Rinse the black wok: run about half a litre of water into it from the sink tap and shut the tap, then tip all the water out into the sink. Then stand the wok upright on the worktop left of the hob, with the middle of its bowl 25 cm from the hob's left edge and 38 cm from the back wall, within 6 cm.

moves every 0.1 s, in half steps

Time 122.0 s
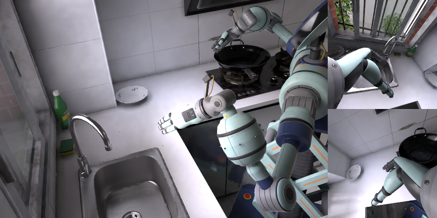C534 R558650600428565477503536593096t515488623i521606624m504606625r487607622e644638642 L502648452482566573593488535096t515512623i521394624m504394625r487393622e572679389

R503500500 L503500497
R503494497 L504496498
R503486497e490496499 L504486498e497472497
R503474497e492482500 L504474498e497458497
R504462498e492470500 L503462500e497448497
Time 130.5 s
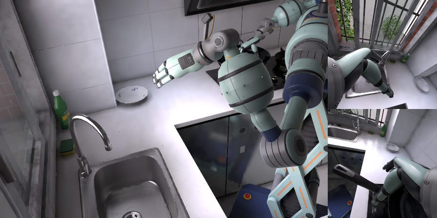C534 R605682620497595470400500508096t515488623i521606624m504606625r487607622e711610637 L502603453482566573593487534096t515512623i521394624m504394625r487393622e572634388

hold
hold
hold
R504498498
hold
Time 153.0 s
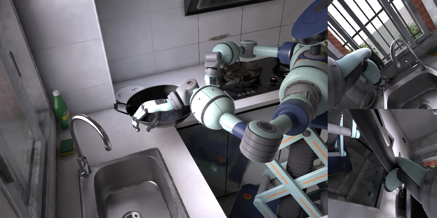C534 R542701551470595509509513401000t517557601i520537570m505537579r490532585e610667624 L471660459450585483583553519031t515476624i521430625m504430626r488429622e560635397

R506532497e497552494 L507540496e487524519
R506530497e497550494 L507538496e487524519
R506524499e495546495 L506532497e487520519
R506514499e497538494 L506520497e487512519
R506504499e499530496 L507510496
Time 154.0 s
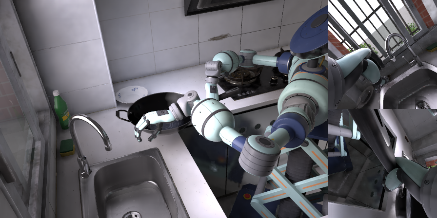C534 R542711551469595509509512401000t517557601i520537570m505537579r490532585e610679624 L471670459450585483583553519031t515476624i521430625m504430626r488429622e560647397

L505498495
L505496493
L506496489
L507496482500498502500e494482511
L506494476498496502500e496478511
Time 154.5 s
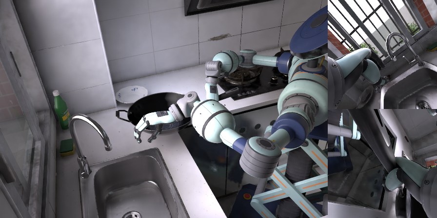C534 R542711551469595509509512401000t517557601i520537570m505537579r490532585e610679624 L471670457450585483583553519031t515476624i521430625m504430626r488429622e561648396

L505494473498494502500e496482509
L506494468500494500500e497486507
L505494464500494500500e499488504
L506496460500494502500e502488502
L508498458500494502500e504486501
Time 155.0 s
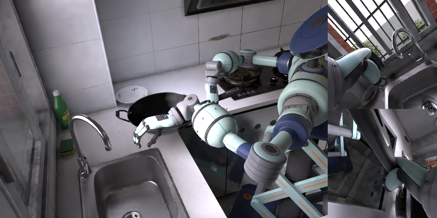C534 R542711551469595509509512401000t517557601i520537570m505537579r490532585e610679624 L471670449450584480581554523031t515476624i521430625m504430626r488429622e564651393

L510498455500492500500e504490499
L509500453500492500500e504492499
L511504451502492500500e506496497
L513506453502490500500e504500497
L513510455502492500500e500506500
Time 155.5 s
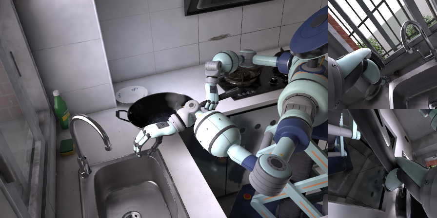C534 R542711551469595509509512401000t517557601i520537570m505537579r490532585e610679624 L471671438452585478579553530031t515476624i521430625m504430626r488429622e567660389

L512514459502494498500e498516500
L509490472505494503500e500474502
L507448507515506513500e518402497
L513448485509502515500e527404491
L519566451492492489500e515472493
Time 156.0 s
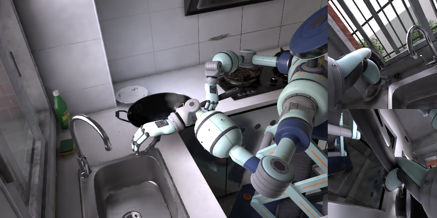C534 R542711551469595509509512401000t517557601i520537570m505537579r490532585e610679624 L470665436448583483576555535031t515476624i521430625m504430626r488429622e569658388

L515596462493496483500e490534502
L506552491e471572510
L502512510500506498500
L503510516502506498500e459590520
Re512512510 L502506520502506500500e454588525
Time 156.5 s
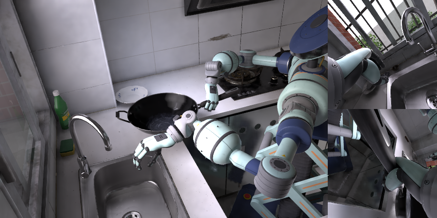C534 R542711551469595509509512401000t517557601i520537570m505537579r490532585e610679624 L470680435455587481581549533031t515476624i521430625m504430626r488429622e569661388

L500506520500506500500e450580528
L496500531498508502500e449568532
L497500535498508502500e452552536
L497494535498508502500e454540536
L498492533496508503500e458532535
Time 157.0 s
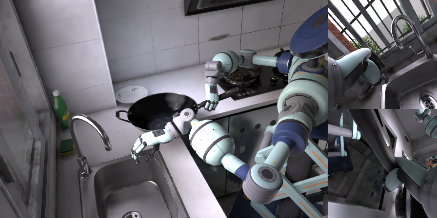C534 R542711551469595509509512401000t517557601i520537570m505537579r490532585e610679624 L468681444454587483583549527031t515476624i521430625m504430626r488429622e562670392

L498488533496508503500e458524535
L500488533496508503500e458516537
L500486533496506503500e462518534
L500484533496506503500e460510536
L501482528497506505500e466504533
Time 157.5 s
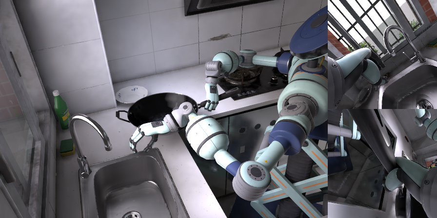C534 R542711551469595509509512401000t517557601i520537570m505537579r490532585e610679624 L466678454451586482583551520031t515476624i521430625m504430626r488429622e556672397

L503482524497506505500e469506530
L502484520496506503500e471506530
L502486518496504503500e472502526
L503488516496504503500
L504486511
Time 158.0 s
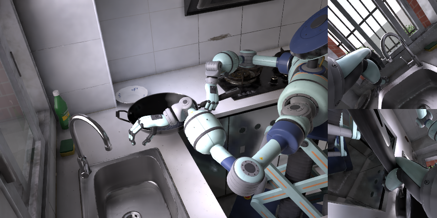C534 R542712551469595509509512401000t517557601i520537570m505537579r490532585e610680624 L465675460448584482583554514031t515476624i521430625m504430626r488429622e552671401

L505488507498502502500
Rr501497494 L505492503
L506496501
Rt499507495 L506496499
Rm500498495
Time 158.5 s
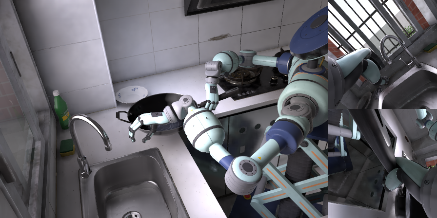C534 R542711551469595509509512401000t517557601i520537570m505537579r490532587e610680624 L465674461447583481582555512031t515476624i521430625m504430626r488429622e551671402

hold
Rr501498495
hold
hold
L504496499
hold
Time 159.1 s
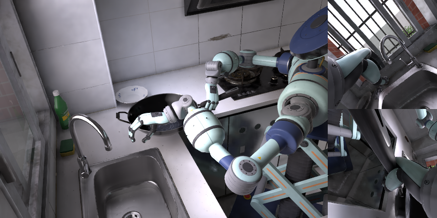C534 R542711551469595509509512401000t517556601i520537570m505537579r490533587e610680624 L465674462447583481583555512031t515476624i521430625m504430626r488429622e551671402

hold
hold
R495490485498496519500 L499498515t500503500i500497500m500497499r500497500
R484490472496492519500 L490498533t500506500i500494500m500494499r500494500
R475490464496488521500 L480502545m500494500
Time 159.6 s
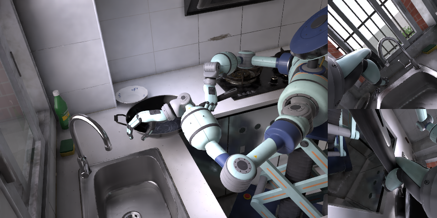C534 R539711547469595507512512401000t517556601i520537570m505537580r490533588e607680622 L462674466447583482583555512039t515480624i521426625m504426625r488425622e548672405

R470492459496486521500 L475502550e450510569
R466492450496486521500 L466504558e450510575
R464492444496484521500 L459508559e452512579
R464494440494484522500 L450516557
R463494436494486522500 L439514551
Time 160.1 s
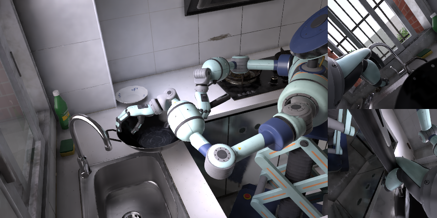C534 R528712533466594503526512404000t517556601i520537570m505537580r490533588e596679608 L449678482448583482583554513043t515482624i521424625m504424626r488423622e537674421

R465496434494488522500 L434522535499500504500
R466498431494488520500 L431526522497500507500
R470500430492490520500e467488425 L430530506495500507500
R472502432492490520500e470474429 L429532492493500507500
R477504435490492520500e473474434 L431530479494500509500e482516552
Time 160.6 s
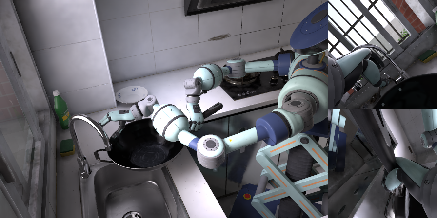C534 R518715514466594500536513408000t517556601i520537571m505537580r490533588e587674587 L427686485445580477580559511043t515482624i521424625m504424626r488423622e532674435

R482508440490494520500e477486437 L433532470494498509500e482530554
R484510450490496520500e482504440 L440532465494498509500e482522552
R485502456489498518500e486510442 L446514462494498509500e483508550
R492502461e490516451 L458512461496496509500e485506548
R500502469488500521500e493520463 L470510461497496507500e485508546
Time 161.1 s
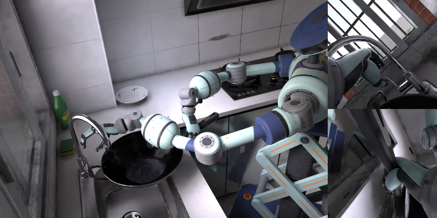C534 R513719501467594499540513409000t517556601i520537571m505537580r490534589e583671570 L411693476440575472576564510043t515482624i521424625m504424626r488423622e531678443

R501494484e496514478 L477504466497498507500e488504545
R506490497488500521500e497512494 L484504472497498505500e488504541
Re498514498 L495500485498498502500e487504537
R506492501487502519500 Le488502533
R506490497485500517500e497512494
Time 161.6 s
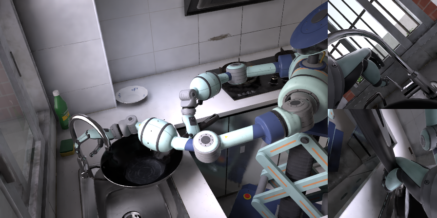C534 R513720500466594497539512409000t517556601i520537571m505537580r490534589e583673569 L407695471439573470574566509043t515482624i521424625m504424626r488423622e530678446

Re495504487
hold
R506488499
hold
R504490499489500516500
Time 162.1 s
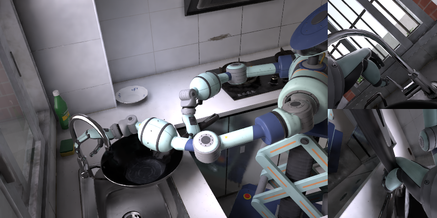C534 R513720500466594496540510409000t517556601i520537571m505537580r490534589e583673570 L407694471439573470574566510043t515482624i521424625m504424626r488423622e530678446

hold
hold
L508494500
hold
hold
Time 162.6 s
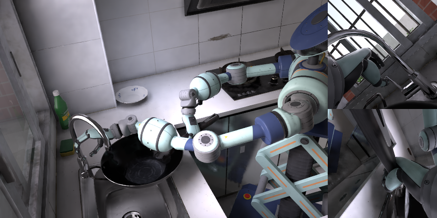C534 R513720500466594495540510409000t517556601i520537571m505537580r490534589e583673570 L406695472439573470574566510043t515482624i521424625m504424626r488423622e530678446

hold
L505502495
L500508492
L496514489
L493514487
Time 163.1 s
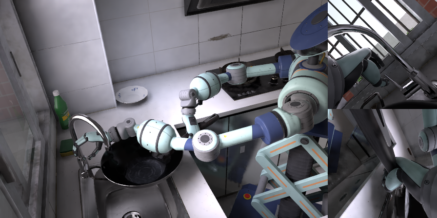C534 R513720500466594496540510409000t517556601i520537571m505537580r490534589e583673570 L404698470439573470575566510043t515482624i521424625m504424626r488423622e530679448

L496514489
L498512488
L500512490
L502508491
hold
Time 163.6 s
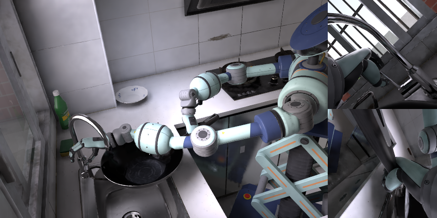C534 R513720500466594496540510409000t517556601i520537571m505537580r490534589e583673570 L400703468439573470575566510043t515482624i521424625m504424626r488423622e529679455

L515494495
hold
hold
hold
hold
L518494498
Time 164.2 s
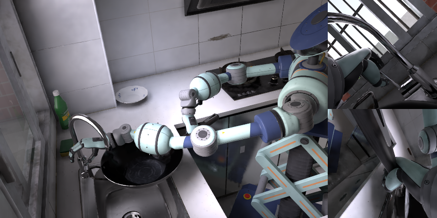C534 R513720500466594496540510409000t517556601i520537571m505537580r490534589e583673570 L400703467439573470575566510043t515482624i521424625m504424626r488423622e529679455

L518494498
hold
hold
L515498495t500497500i500501500m500502500r500502500
L517500493t500494500i500504500m500506500r500505500
L517498495r500505500
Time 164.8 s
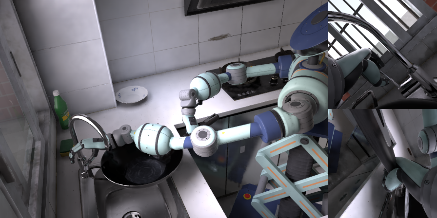C534 R513720500466594495540510409000t517556601i520537571m505537580r490534589e583673570 L400704467439573470574566510039t515480624i521425625m504426626r488425622e529679455

Lt500495500i500504500m500506500r500505500
Lt500496500i500504500m500506500r500505500
L518494498t500496500i500504500m500506500r500505500
L520496500t500496500i500504500m500506500r500505500
L525496501t500496500i500504500m500506500r500505500
